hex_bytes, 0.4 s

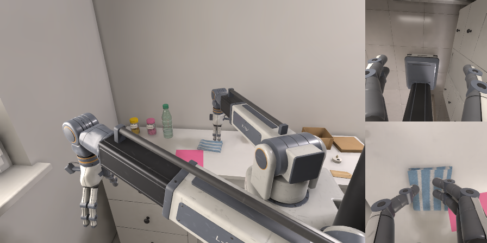R 163 616 1002, 0 100 1, -28 1 -96, 22, tips 0 -20 145, 12 19 147, -12 19 147. L -259 486 457, 0 100 0, 18 0 98, 126, tips 0 75 145, 12 -74 147, -12 -74 147. Camera 1478, -2 46 89, 100 5 0

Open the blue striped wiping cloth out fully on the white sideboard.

7EE7FA9EB800800800D3C8008008008008008008008008008007FF800800800800000800800800800800800800800800
